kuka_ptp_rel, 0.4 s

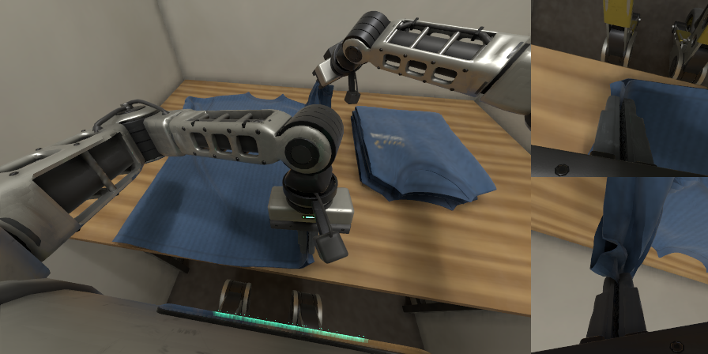R joints 93 22 -94 71 59 -53 24, 688 -87 152, 72 13 -68, -46 83 -33, 2. L joints 72 10 -79 120 88 -92 106, 226 -50 68, -23 -16 -96, 0 99 -16, 3. Torso joints 314. Base. Head 8 52. Camera 114 11 400, 61 9 -79, 14 -99 0

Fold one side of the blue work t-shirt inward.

R: PTP_REL {A1 1.40, A2 -3.33, A3 -2.90, A4 -0.16, A5 -1.67, A6 4.26, A7 -5.67}
R: GRIP(3.6)
L: PTP_REL {A1 -0.97, A2 6.28, A3 2.30, A4 5.73, A5 0.55, A6 1.34, A7 -1.38}
L: GRIP(1.1)
